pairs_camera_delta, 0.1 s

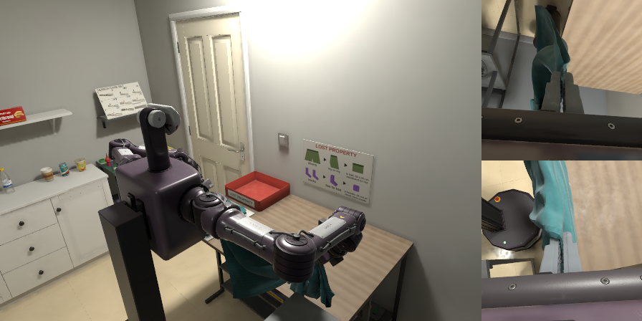R 274 361 1131, -29 58 76, 81 -28 52, 3. L -143 219 1544, 51 86 -4, 62 -34 71, 3. Base. Camera 1100, -7 -92 -39

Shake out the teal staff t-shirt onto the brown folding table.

R: position x=+2 y=+14 z=+6 rotation rx=+0.0 ry=+0.1 rz=-0.1 grip=-3 | L: position x=+1 y=+13 z=+7 rotation rx=+0.0 ry=+0.1 rz=-0.1 grip=+2 | base forward=+0 left=+0 turn_left=+0.0
